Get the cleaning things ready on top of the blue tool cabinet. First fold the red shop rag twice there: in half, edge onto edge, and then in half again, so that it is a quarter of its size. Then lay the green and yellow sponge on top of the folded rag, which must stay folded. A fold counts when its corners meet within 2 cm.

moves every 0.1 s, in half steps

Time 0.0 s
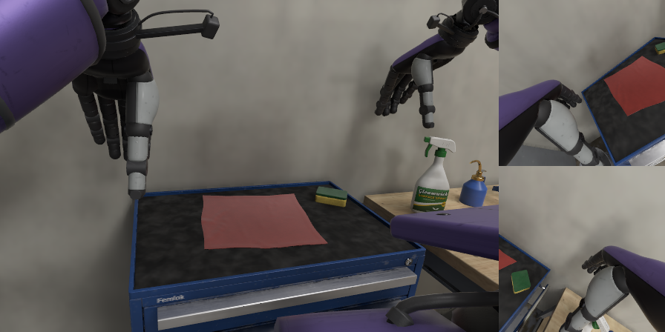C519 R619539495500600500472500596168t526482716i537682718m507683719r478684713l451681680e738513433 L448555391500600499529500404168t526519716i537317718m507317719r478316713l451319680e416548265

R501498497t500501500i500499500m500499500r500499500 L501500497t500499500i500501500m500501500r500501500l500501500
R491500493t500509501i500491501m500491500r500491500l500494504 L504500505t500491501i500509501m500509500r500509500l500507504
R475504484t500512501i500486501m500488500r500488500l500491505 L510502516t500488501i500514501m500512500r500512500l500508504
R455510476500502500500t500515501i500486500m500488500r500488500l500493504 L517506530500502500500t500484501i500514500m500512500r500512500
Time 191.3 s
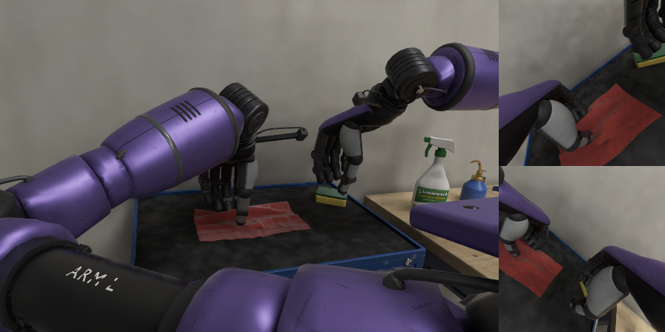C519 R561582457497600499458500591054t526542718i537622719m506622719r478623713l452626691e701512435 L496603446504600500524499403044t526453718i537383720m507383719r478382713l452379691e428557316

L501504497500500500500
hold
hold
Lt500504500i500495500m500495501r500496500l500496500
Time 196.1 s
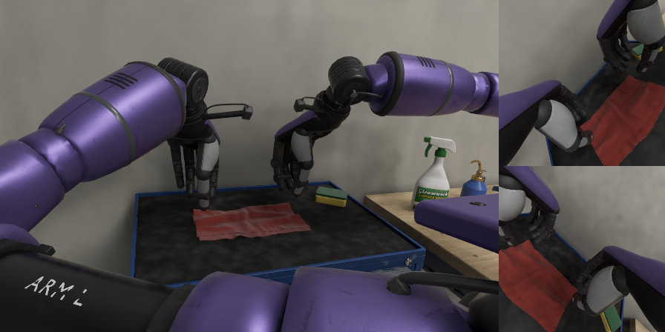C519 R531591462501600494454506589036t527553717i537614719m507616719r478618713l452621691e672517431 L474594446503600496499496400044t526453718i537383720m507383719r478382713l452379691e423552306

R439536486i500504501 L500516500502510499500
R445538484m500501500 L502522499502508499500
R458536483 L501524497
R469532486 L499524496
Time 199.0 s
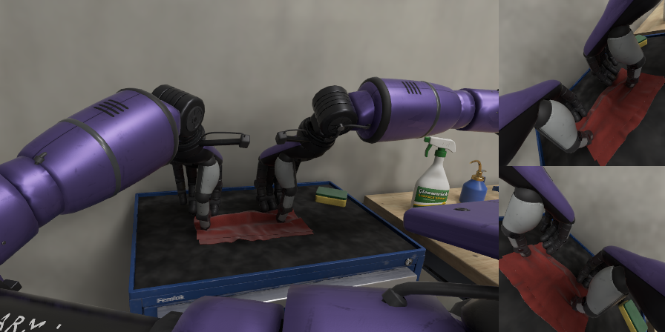C519 R521604452498600497454501589044t526547718i537617719m507617719r478618713l452621691e663524428 L476604439504600500494501400044t526453717i537383719m507383719r478382713l452379691e420556295

Rt500497500i500504500m501504500r500504500l500504500 Lt501498500i500502500l500505500
Rt500490500i500511500m501510500r500509500l500509500 L499502496t500501500i500498500m500498500r500501500l499500500
R503504497t500488499i500513499m501512499 Lt500508501i500492500m500492500r500489500l500489500
Rt500489499i500512500m500510500 Lt500512501i500488500m500488500r500486500l500485500
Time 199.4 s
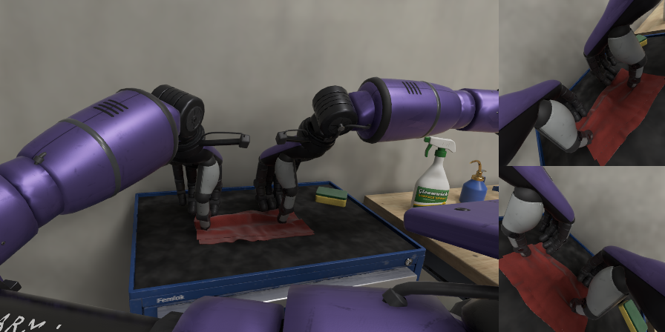C519 R521604452498600497454501589059t526539718i537624719m508625719r478626713l452629691e663524428 L476604439504600500494501400047t526454717i537381719m507381719r478383713l451379691e420556295

Lt500513501i500490500r500487500l500488500
Rt500499500i500506501m499504501r500498500l500498500 Lt500511501l500494500
Rt501511499i500498500m499499500 Lt500508500
Rt501520498i500492500m500496500 Lt500506500
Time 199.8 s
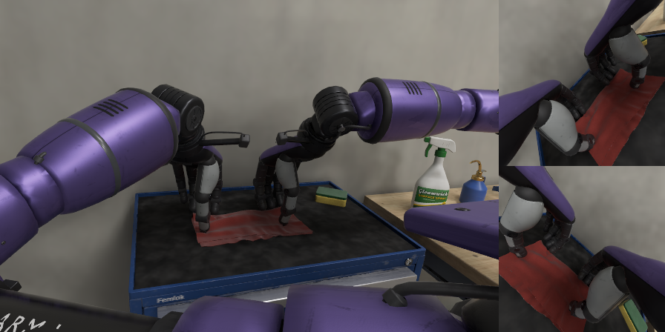C519 R521604452498600498454501589067t526537717i537630719m507630719r478625713l452629691e663524428 L476604439504600500494500400068t527465718i537371719m507371719r478370713l452367691e420556295

Rt502526496i500487499m500493499
R501502496
Rt500508499m500495500r500497500l500497500
R502502495t498478504i500509501m500503501r500502500l500502500 L500502494t499501501
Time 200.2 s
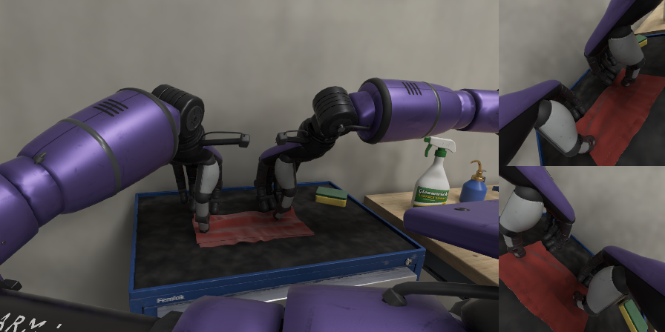C519 R521604452498600497454501589032t528561713i537617718m507623718r478624713l452628691e663524428 L476604439504600500494500400070t527468717i537371719m507371719r478370713l452367691e420556295

R504500492i500511502r500503500 L499502492
Ri500512502m500505501 L499504492
R504502492t500493501i500508502 L499504492t499501500
Rm500500501 L499504492t499501500
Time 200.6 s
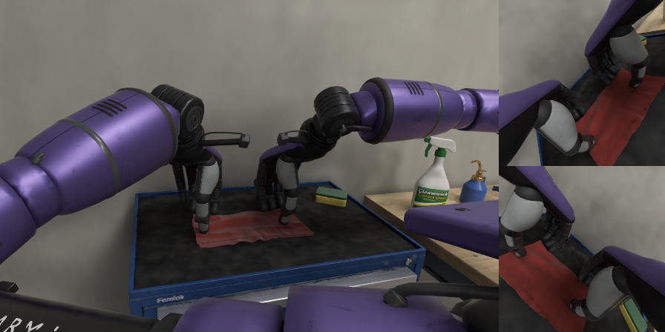C519 R522604450497600498454501589062t526538717i537627720m507627719r478627713l452630691e663524429 L476604438504600500494500400069t526466718i537371719m507371719r478370713l452367691e420556294

R504504494m500499500 L501504491
R502504495 L500504489
R502504495i500502500
Ri500501500 L499504492t500502500
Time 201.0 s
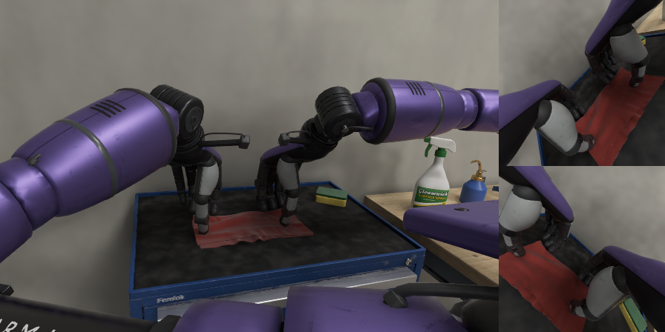C519 R522604450497600498454501589064t526537718i537630720m507626719r478627713l452630691e664523429 L476604437504600500494501400068t526465718i537371719m507371719r478370713l452367691e420556293

Ri500500499
Ri500498499
Rt500501500
Ri500498500
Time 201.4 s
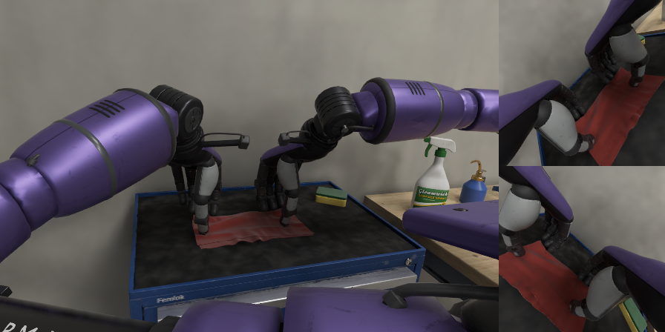C519 R522604450498600498454501589064t526538718i537629719m507626719r478627713l452630691e664523429 L476604436504600500494500400067t526465717i537371719m507371719r478370713l452367691e420556292

Ri500498500
Ri500498500 L501500496t500498501i500504500m500504500r500505500l500504500
Ri500498500 L501484496t500489500i500512500m500512500r500512500l500511500
L501468496t500495500i500507500m500506500r500506500l500506500
Ri500498501m500500501 L501470497501496502500t501490498i500505499m500502499r500505500l500506500
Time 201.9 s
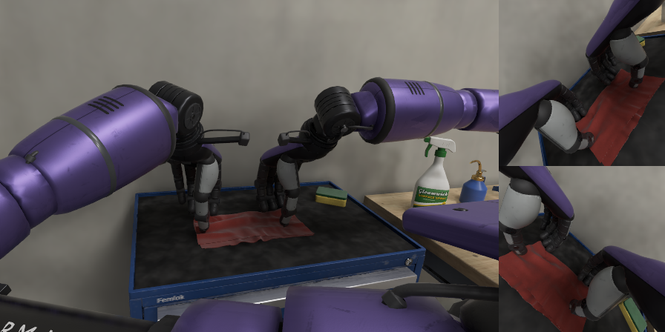C519 R522604450498600497454501589062t526538718i537627719m507626719r478627713l452630691e663523429 L476601436504600500494501400051t526457718i537380720m507380719r478379713l452375691e419555292

L506486498498492501500t501482496i500508498m500504499r500505500l500505500
L509500497497488499500t500499500i500503500m500504500r500503500l500503500
L509502495497486499500t499502502l500501500
L510500492496486501500t500500501i500501500
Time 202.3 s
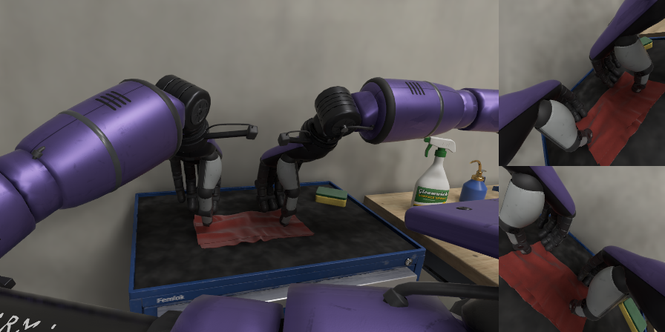C519 R522604450497600498454501589061t526538718i537625720m507625720r478627713l452630691e664523429 L477599435505600499503499400042t526452717i537384719m507383719r478382713l452379691e420554294

Rm499501500 L511498494496486501500t500501501i500500501
L509500497496488501500
Ri500499499m500501500 L505502496496490501500
Rm500501500 L505508496t500502500
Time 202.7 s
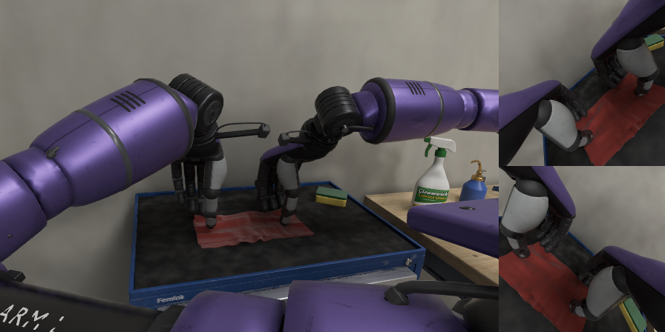C519 R522604450497600498454501589061t526538718i537625720m506626719r478627713l452630691e664523429 L479600434504600498513497401043t526452718i537383720m507383719r478382713l452378691e421554297

L503512497
Ri500501500m500501500 L502512495
Rt500499500 L502506493
L505500490i500500499
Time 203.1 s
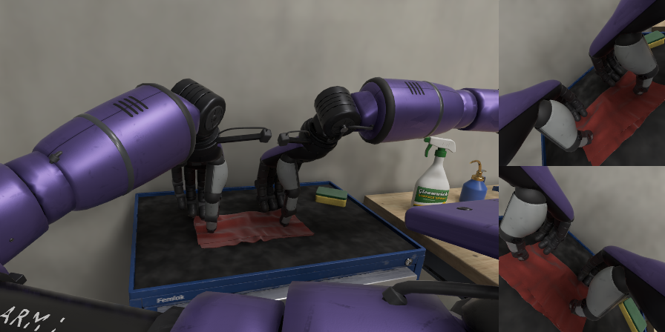C519 R522604450498600498454501589061t526538718i537625719m507626719r478627713l452630691e663523429 L479602434504600497513497401044t526453718i537383720m507383719r478382713l452378691e421555296

L505500485
L505500483
Ri500501500m501500500 L503500484
L503500486502500499500
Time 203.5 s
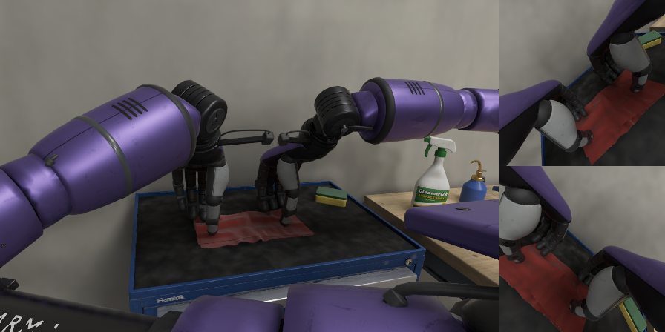C519 R522604450498600498454501589062t526538718i537625719m507626719r478627713l452630691e663523429 L480602431504600498513497401044t526453718i537384719m507383719r478382713l452378691e420555294

L504504488
Ri500502501 L504508492504500501500
L501508496
L501504497502500499500
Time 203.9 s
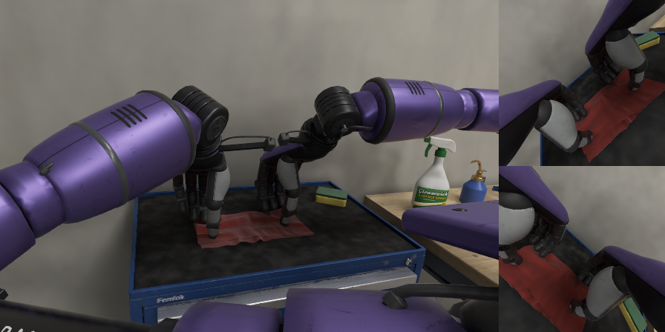C519 R522604450498600497454501589062t526538718i537626719m508626719r478627713l452630691e663523429 L480604429503600501514500401044t526453718i537384719m507383719r478382713l452378691e419556291

hold
Rm499500500
hold
Lt500505501i500495501m500494501r500495500l500495500
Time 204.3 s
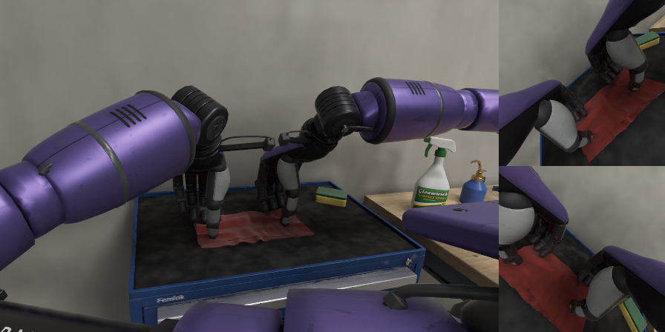C519 R522604450498600498454501589062t526537718i537625719m507626719r478627713l452630691e664523429 L480604430503600501514500401043t526453717i537384719m507383719r478382713l452378691e419556291

Lt500512501i500490501m499488501r500491500l500491500
L501504496t500513500i500491500m499487500
Rt500501500 L500504494t501512500i500493500m500489501l500495500
Ri501502500 L501504491t501509500i500496500m500493501
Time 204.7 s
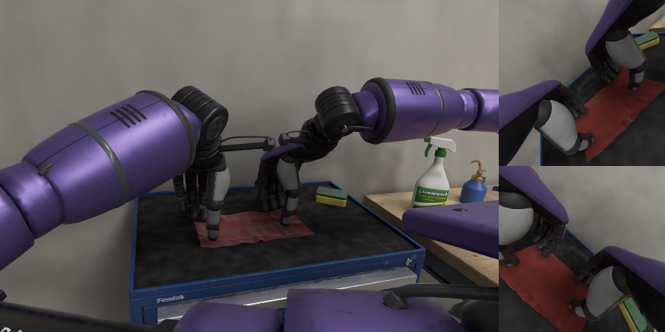C519 R522604450497600498454501589062t526537718i537625719m507626719r478627713l452630691e664523429 L480604429503600501514500401062t526462717i537374719m507372719r478373713l452370691e419556291

Ri501503500 L501502491t500508500i500497500m500495501
L501504491
L501504491t500497500i500502500m500499500r500504500l500504500
L501504491t500488499i500506499m500503499
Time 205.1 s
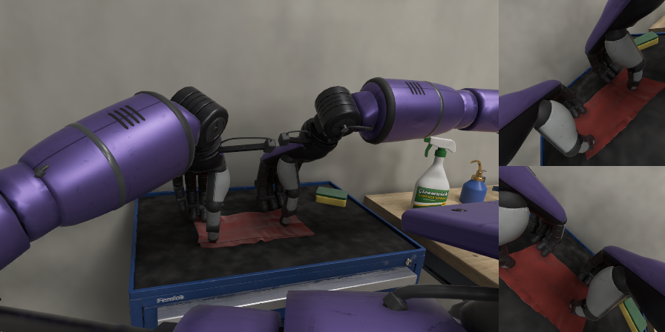C519 R522604450498600497454501589062t526538718i538627719m507626719r478627713l452630691e664523429 L480604428503600501514501401069t527466717i537372719m507369719r478373713l452370691e419556289

Ri499501500m501500500 L502504493t501480497i500510498m500505499
Lt501477496i500511498m500507499
Ri499501501 Lt501487498i500507499r500501500l500502500
Rm500500501 Lt500499501i500502501r500503500l500504500
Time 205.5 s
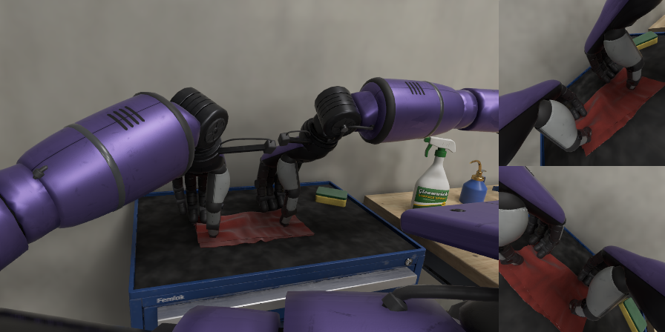C519 R522604450498600497454501589062t526538718i537627719m507626719r478627713l452630691e663523429 L481604427503600501514501401036t528442714i537384717m507376718r478377713l452373691e419556289

Lt499506502m500502501r500505500l500505500
Lt499507502r500505500l500505500
Ri500501500 Lt499506501m500502501r500504500
Rm499500500 Ll500503500
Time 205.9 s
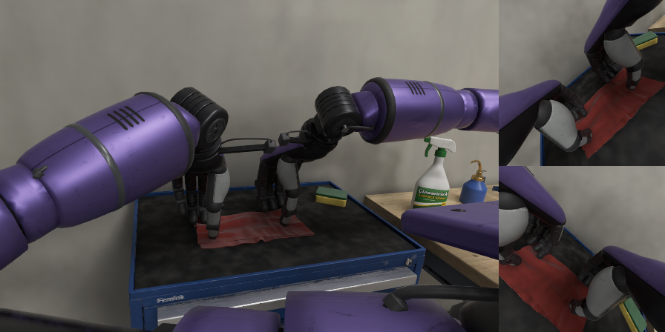C519 R522604450497600498454501589062t526538718i536626720m507626720r478627713l452630691e664523429 L481604427503600501514501401042t527448716i537383719m507378718r478382713l452378691e419556289

Lt500503501i500499501
Lt500503501r500501500
Rt500499500
Lr500501500l500501500
Lt500502501i500498500r499500500l500499500
Lt500507501i500494500m500497501r500494500l500494500
Lt500512501i500489500m500493501r500487500l500487500
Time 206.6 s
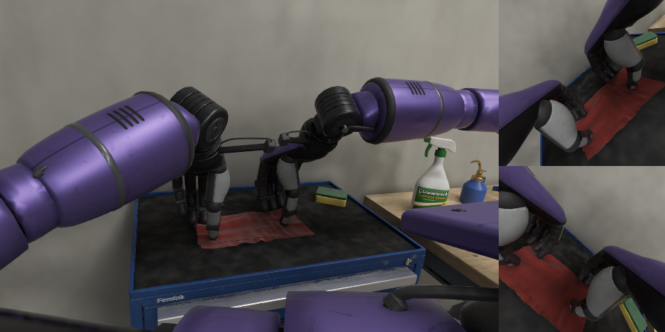C519 R522604450498600498454501589062t526537718i536626720m507626719r478627713l452630691e663523429 L481604427504600501514501401046t527452717i537381719m507378719r478383713l452379691e419555289

Rm501501499 L501502497497500499500t500514501i500489500m500492501r500486500l500486500
Ri501500500 Lt499513500i500491500m500492500
L501504497t499510500i500496500m500493501
Rm500500501 L501504497498500501500i500497500m500494501
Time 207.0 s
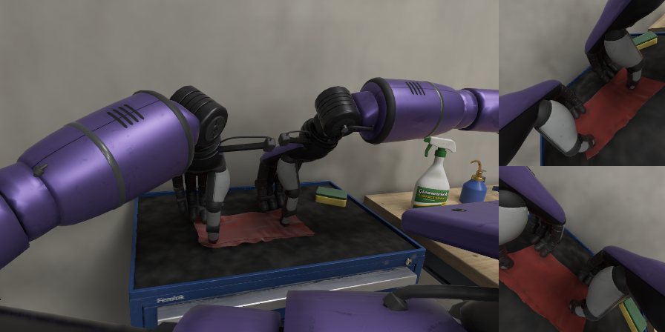C519 R522604450497600498454501589063t526537718i537626719m507627718r478627713l452630691e664523429 L481604427504600500514500401069t526466717i537370719m507372718r478369713l452365691e419555289

Lm500494501
Rt500501500 Lm500495501
L501504497497500499500r500502500l500501500
Ri499501500 Lt501495500i500502500m500500501r500505500l500505500
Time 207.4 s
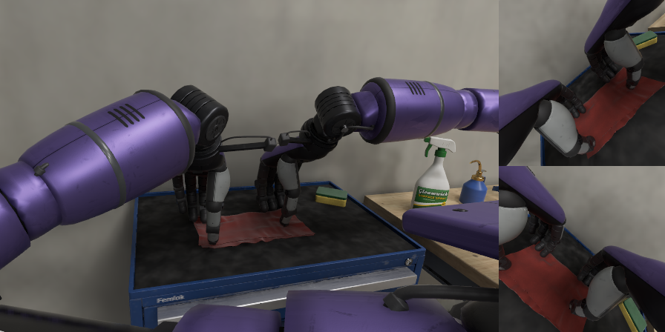C519 R522604450498600498454501589062t526538718i537626719m507627719r478627713l452630691e663523429 L481604427504600499514499401074t526469717i537369719m507369718r478370713l452366691e419555290

Rm499499500 Lt501489499i500505500m500502500
L501504497497502499500t501483498i500508499m500504500
L501504497m500504500r500501500l500502500
Lt500495500r500503500l500503500
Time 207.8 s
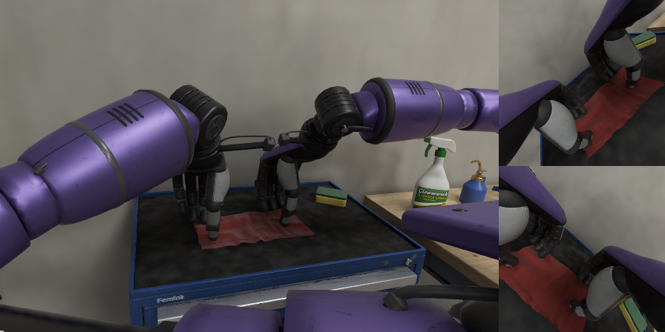C519 R522604450498600498454501589062t526538718i537626719m507626719r478627713l452630691e663523429 L481604427504600499513499401052t527453716i537376718m507373718r478374713l452371691e419555290

Lt499512502i500494501m500497501r500495500l500495500
Li500492502
Li500492501m500495502
Rm501500500 Lt500504500i500494501m500495502
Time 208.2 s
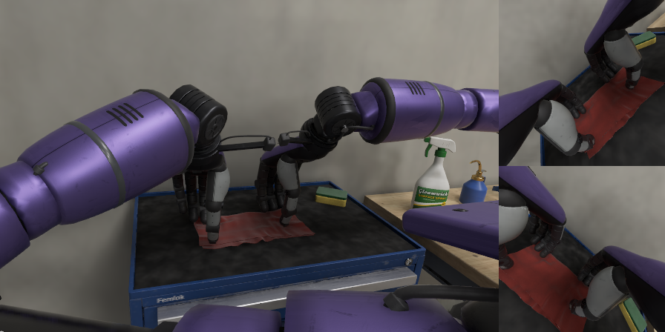C519 R522604450498600498454501589062t526538718i537626719m506626719r478627713l452630691e663523429 L481604427504600499513499401068t526465718i537370719m507371719r478369713l452366691e419555290

Ri501500500
hold
Rt500499500 Li500499500
R501498497 L499502498m499496502
R501482497i499500500 L499486498
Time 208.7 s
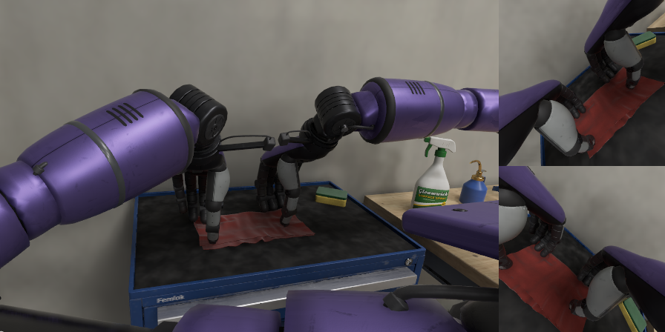C519 R522604450498600497454501589062t526538718i537626719m507626719r478627713l452630691e664523429 L481603427504600499513499401071t526466718i537368720m507370719r478369713l452365691e419555289

R506462498 L501470502i500501500e509492537
R527442499500502500500 L500466511497498499500i500502500m500499500
R552436498 L496468518498496501500m501502499
R570444500501504502500e556488518 L496476523498496501500i500502500m501503499
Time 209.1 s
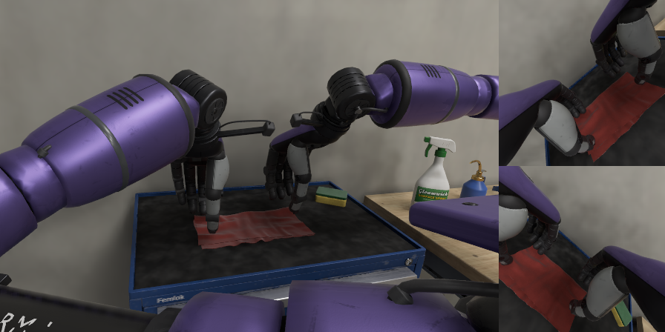C519 R529592449497600499455500589063t526537718i536626719m507626719r478627713l452630691e669517429 L480597430505600498515497401071t526466718i537369720m507368720r478369713l452365691e420553293

R578450504500504500500e564492519 L495476527
R586458503499504496500e566498518 L495480521500498500500
R588462502e568496516 L497482514501496502500
R591474503496502495500 L500488506
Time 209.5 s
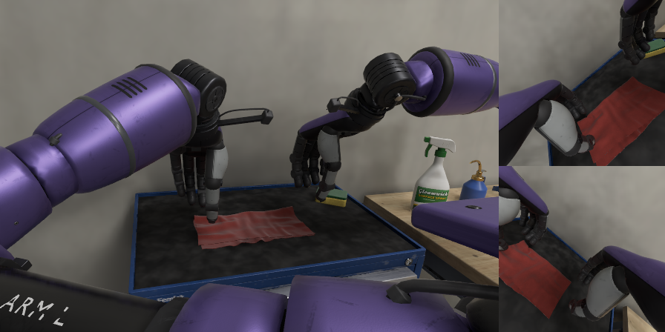C519 R545584450495600501457497590063t526537718i536626719m507626719r478627713l452630691e686513433 L479594434505600496516496401070t526466718i537370720m507370720r478369713l452365691e421552299

R589480506
R579488507
R559492504495502493500t500501500
R530498502
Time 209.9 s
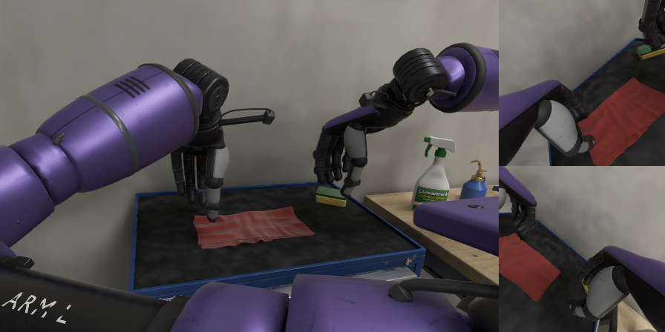C519 R562581452495600500459498591062t526537718i536626719m507626719r478627713l452630691e702511435 L479593434504600497517497401070t526466718i537370720m507370720r478369713l452365691e421552299

hold
hold
R501500497
L504496499t500495500i500506499m500506499r500506500l500504500
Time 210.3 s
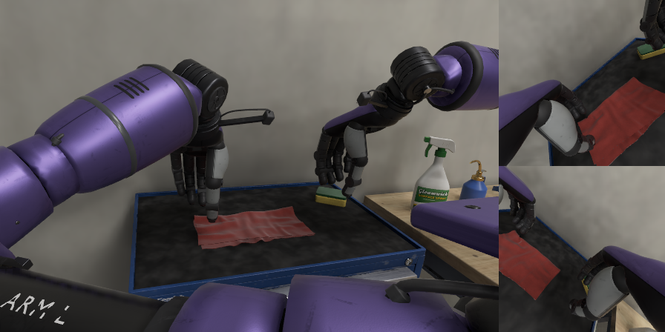C519 R562581452497600498459500591062t526538718i536626719m507626719r478627713l452630691e702511435 L479594434504600497517497401070t526466718i537370720m507370720r478369713l452365691e421552299

L510498505t500488500i500513499m500513499r500513500l500511500
L519500512500498500500i500512500
L530504517t500499500i500500501m499500500r500505500
L535508519500496500500t501491498i500503499m500501499r500502500l500504500e520508554
